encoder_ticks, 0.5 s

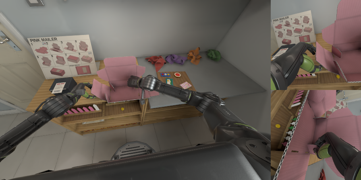R joints 49 34 -66 109 25 -59 -8, 530 -67 41, 58 -23 -78, 38 92 1, 0, tips 14 44 121, 20 57 124, 4 54 122, -10 43 56, -22 42 51. L joints 20 61 -36 131 19 -57 86, 466 207 90, 34 -40 -85, -93 -27 -25, 52, tips 15 -14 125, 24 -81 125, 6 -80 125, -10 -40 66, -21 -39 59. Torso joints 360. Base. Head -8 52. Camera 94 -9 542, 61 -9 -79, -14 -99 0
2608,2435,1300,3293,2328,1378,1953,0,14,44,121,20,57,124,4,54,122,-10,43,56,-22,42,51,2277,2743,1640,3542,2260,1394,3021,52,15,-14,125,24,-81,125,6,-80,125,-10,-40,66,-21,-39,59,360,0,0,2048,1956,2639

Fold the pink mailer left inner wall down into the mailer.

2605,2433,1296,3285,2331,1382,1951,0,19,73,104,20,39,116,5,40,114,-10,44,55,-21,41,51,2281,2759,1624,3536,2306,1473,2968,51,16,-14,124,24,-81,126,6,-80,125,-10,-40,66,-21,-39,59,360,0,0,2048,1956,2638
